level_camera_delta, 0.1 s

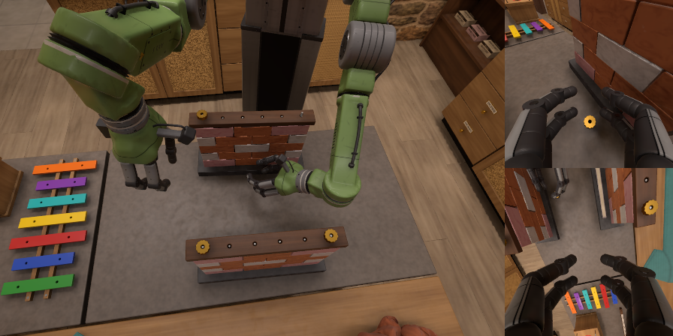R -166 449 240, 0 100 0, -9 0 -100, 34, tips 19 -25 147, 18 25 146, -18 26 147, -18 -26 147. L 34 694 358, -71 56 42, 51 2 86, 35, tips 18 26 147, 18 -25 147, -18 -25 147, -18 25 147. Base. Camera 782, 2 88 48, 100 -2 0

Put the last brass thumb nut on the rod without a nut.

R500500500500500500501t500500500i500500500m500500500r500500500 L500504501502498499501t500500500i500500500m500500500r500500500 B500500500
